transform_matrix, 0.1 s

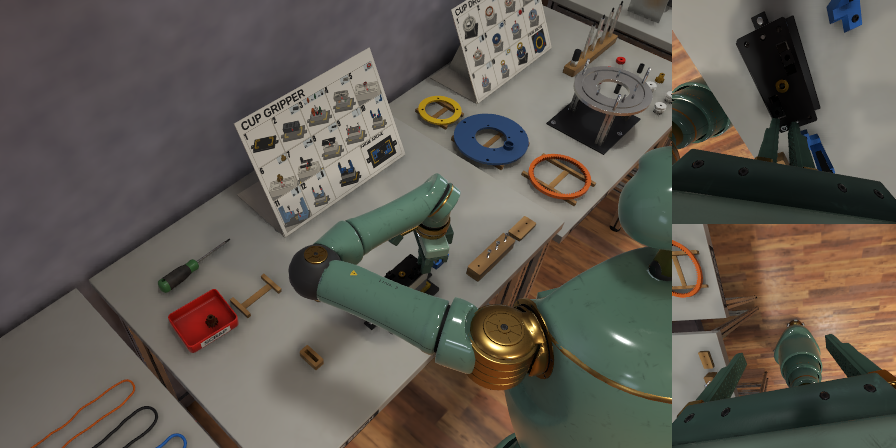R 330 -359 233, 0 0 -100, -77 -64 0, 110. L 408 210 98, 0 0 -100, 100 -8 0, 14. Base. Camera -325 598 1184, 62 -17 -76, -26 -97 0
right matrix: 0.644 -0.765 -0.003 0.330 -0.765 -0.644 0.002 -0.359 -0.003 0.001 -1.000 0.233; gripper: 0.110
left matrix: 0.081 0.997 0.001 0.408 0.997 -0.081 0.001 0.210 0.001 0.001 -1.000 0.098; gripper: 0.014
base: 0.000 0.000 0.000

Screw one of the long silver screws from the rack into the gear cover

right matrix: 0.644 -0.765 -0.003 0.330 -0.765 -0.644 0.002 -0.360 -0.004 0.001 -1.000 0.233
left matrix: 0.020 1.000 0.001 0.409 1.000 -0.020 0.001 0.210 0.001 0.001 -1.000 0.098; gripper: 0.000
